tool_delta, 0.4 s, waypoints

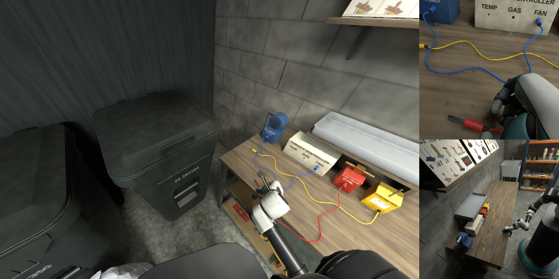R 270 644 350, -24 85 46, 89 0 45, 14, tips 17 26 106, 17 68 108, 6 43 74, -10 40 66, -22 39 60. Base. Camera 676, 1 68 73, 100 -1 0

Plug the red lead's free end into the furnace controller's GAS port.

R501506535500499500501t500500500i500500500m500500500r500500499l500501499 B500500500
